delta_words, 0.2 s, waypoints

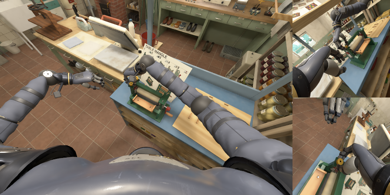R -98 525 427, -2 100 -3, -85 -1 52, 19, tips 14 29 124, 23 62 125, 7 62 125, -10 43 56, -22 42 51. L -276 495 379, 40 90 15, -84 43 -32, 20, tips 15 -30 125, 24 -64 126, 7 -64 126, -10 -40 66, -22 -39 59. Base. Camera 746, 0 85 52, 100 0 0

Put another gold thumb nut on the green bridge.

R left 1 down 2 cw 17 tipright 1 close 16t503515496i499494498m500496498r500500500l501500500 L left 1 open 1t500501500i500500500m500500500r500500499l500500500 B500500500
